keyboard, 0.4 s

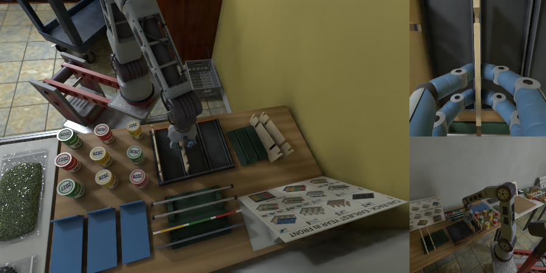R -11 656 307, -2 100 4, 96 0 28, 0, tips 19 -7 145, 18 8 145, -18 8 145, -18 -7 145. Base. Camera 1561, 11 88 46, 99 -12 0

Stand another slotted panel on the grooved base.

> f13 s2
